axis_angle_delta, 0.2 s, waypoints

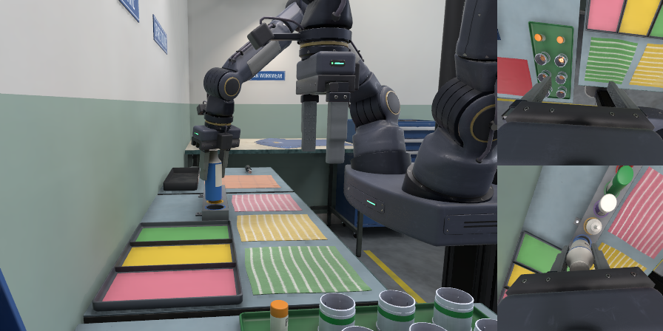R 531 -83 121, 11 -18 -98, -84 -54 0, 41. L 387 339 233, 0 0 -100, 0 -100 0, 110. Base. Camera 539 829 291, -11 -98 -16, -99 11 0

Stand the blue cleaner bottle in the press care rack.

right position: -0.7 0.2 -1.2; rotation: -0.02 0.02 -1.00 2.3; gripper: 3.8
left position: 0.0 0.0 0.0; rotation: 0.72 -0.68 0.15 0.1
base: 0.0 0.0 0.0
